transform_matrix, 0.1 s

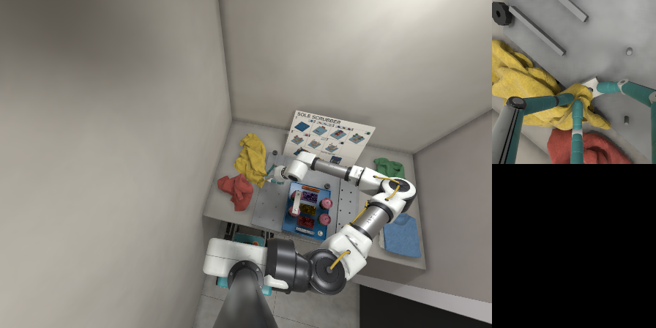R 460 -49 829, 21 40 -89, -97 1 -23, 24, tips 0 -6 199, 37 22 197, 0 6 195. Base. Camera 46 3 1903, 40 7 -92, 16 -99 0
matrix: 0.077 -0.974 0.214 0.460 -0.918 0.015 0.396 -0.049 -0.389 -0.227 -0.893 0.829; gripper: 0.024; thumb: 0.000 -0.006 0.199; index: 0.037 0.022 0.197; middle: 0.000 0.006 0.195
base: 0.000 0.000 0.000

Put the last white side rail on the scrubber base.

matrix: 0.077 -0.974 0.215 0.459 -0.916 0.016 0.402 -0.048 -0.395 -0.228 -0.890 0.825; gripper: 0.029; thumb: 0.000 0.004 0.196; index: 0.045 0.027 0.200; middle: 0.005 -0.003 0.192
